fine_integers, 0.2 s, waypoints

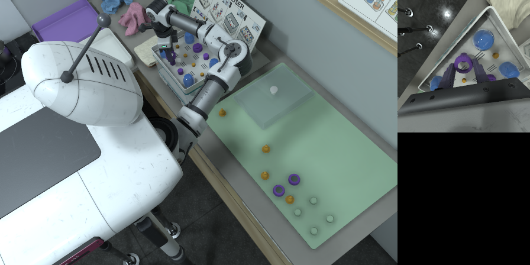R 512 457 211, 1 0 -100, 56 83 1, 41. Base. Camera 175 -487 1261, 19 47 -86, 83 -55 -12
51171,45669,21111,9138,29990,61,4056,0,0,0

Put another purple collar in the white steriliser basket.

51195,45661,20272,9128,29994,123,3108,-10,4,1
